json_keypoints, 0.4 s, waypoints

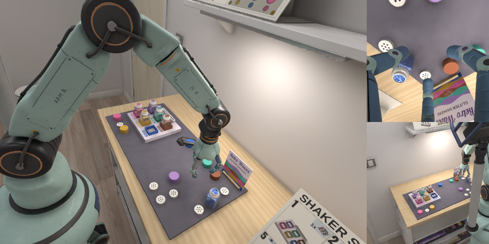R 453 -152 120, 0 1 -100, 94 33 0, 62, tips 0 -38 146, 34 19 147, -34 20 147. Base. Camera 89 -485 685, 49 64 -60, 84 -54 10
{"arm": {"points": [452.5, -153.2, 239.8, 414.1, -166.0, 119.7, 491.1, -138.8, 119.9], "thumb": [0.0, -38.3, 146.3], "index": [33.8, 19.1, 146.8], "middle": [-33.9, 19.7, 146.8]}, "base": [0.0, 0.0, 0.000]}

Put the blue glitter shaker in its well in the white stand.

{"arm": {"points": [458.5, -236.8, 239.6, 421.2, -252.7, 119.4, 496.8, -221.6, 119.7], "thumb": [0.0, -38.3, 146.2], "index": [33.6, 19.1, 146.9], "middle": [-33.7, 19.7, 146.8]}, "base": [-0.1, -0.2, 0.000]}
